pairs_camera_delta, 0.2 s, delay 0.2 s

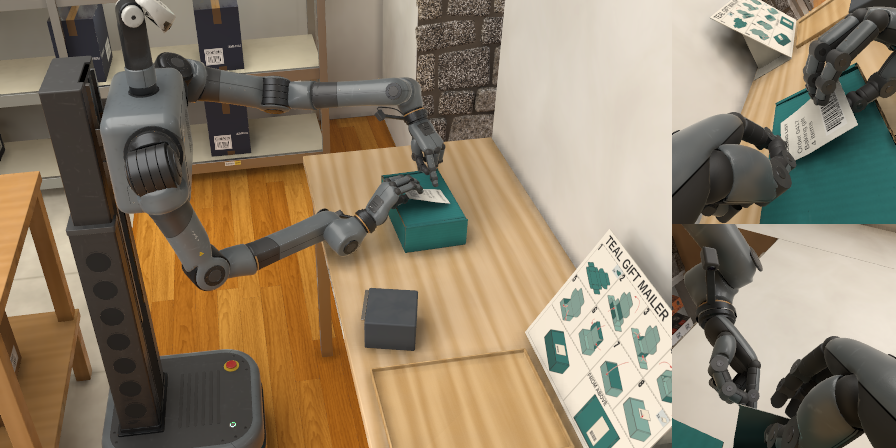R 190 -86 2033, 81 -14 56, 23 -82 -53, 15, tips 17 31 123, 25 63 125, 6 64 124, -14 64 121. L 238 -137 2117, 6 85 53, -55 -42 72, 0, tips 35 -77 95, 29 -105 124, 6 -40 65, -13 -38 59. Base. Camera 2021, -3 -82 -57

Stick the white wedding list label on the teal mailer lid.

R: position x=+0 y=+0 z=+0 grip=+1 thumb thumb_x=+0 thumb_y=+0 thumb_z=+0 index index_x=+0 index_y=+0 index_z=+0 middle middle_x=+0 middle_y=+0 middle_z=+0 ring ring_x=+0 ring_y=+0 ring_z=+0 | L: position x=+1 y=+35 z=+10 rotation rx=+0.0 ry=+0.1 rz=-0.2 thumb thumb_x=+0 thumb_y=+0 thumb_z=+0 index index_x=+0 index_y=-5 index_z=-3 middle middle_x=+0 middle_y=+0 middle_z=+0 ring ring_x=+0 ring_y=+0 ring_z=+0 | base forward=+0 left=+0 turn_left=+0.0
